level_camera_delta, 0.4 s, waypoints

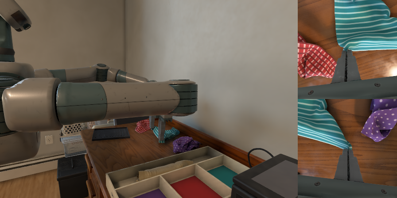R 71 367 860, -2 99 11, 35 11 -93, 2. L 25 371 1050, 0 100 -3, 35 -3 -93, 2. Base. Camera 423, 0 18 98, 100 -2 0

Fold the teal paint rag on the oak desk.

R501442499500500500498 L491439496500500500502 B500500500
